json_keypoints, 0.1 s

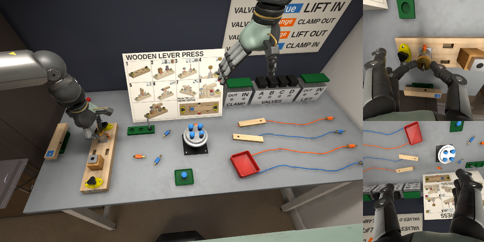R 535 -233 341, 0 0 -100, 0 100 0, 126, tips 0 -75 145, 23 74 147, 0 74 147, -23 74 147. L 554 282 93, 8 -1 -100, -99 8 -8, 24, tips 0 22 143, 23 -82 144, 0 -20 145, -23 -79 145. Base. Camera 131 -7 660, 61 -6 -79, -9 -100 0
{"right": {"points": [535.5, -232.7, 460.8, 535.2, -305.8, 340.8, 535.2, -159.7, 340.7], "thumb": [0.0, -75.3, 145.1], "index": [23.0, 73.6, 146.7], "middle": [0.0, 73.6, 146.7], "ring": [-23.0, 73.6, 146.7]}, "left": {"points": [543.6, 282.9, 212.5, 532.1, 284.1, 91.0, 575.5, 280.4, 94.7], "thumb": [0.0, 21.8, 143.4], "index": [23.0, -81.9, 143.9], "middle": [0.0, -19.7, 145.3], "ring": [-23.0, -79.3, 144.9]}, "base": [0.0, 0.0, 0.000]}

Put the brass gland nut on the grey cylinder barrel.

{"right": {"points": [535.1, -232.5, 461.0, 535.0, -305.6, 341.1, 535.0, -159.5, 341.0]}, "left": {"points": [545.3, 287.1, 212.5, 542.7, 289.2, 91.7, 567.4, 273.9, 94.4], "thumb": [0.0, -1.5, 133.9], "index": [23.0, -82.5, 143.5], "middle": [0.0, 15.9, 126.7], "ring": [-23.0, -79.9, 144.5]}, "base": [0.1, 0.0, 0.000]}
